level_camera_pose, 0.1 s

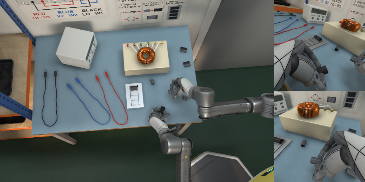R 156 1332 415, -50 86 -13, -13 7 99, 4, tips 17 36 122, 19 65 123, 7 47 76, -11 44 68. L 104 1363 320, 33 67 67, 90 0 -44, 6, tips 17 -34 123, 18 -66 124, 7 -47 79, -11 -44 71. Base. Camera 1382, -2 95 30, 100 2 0
R539833354450586487487507599004t500500500i500500500m500500500r500500500 L526841330533567567590500456006t500500500i500500500m500500500r500500500 B500500500

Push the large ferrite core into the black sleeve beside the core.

R538827353458585469465516592000t500505498i501495498m500500497r500500498 L526841330533567567590500456004t500498499i500502499
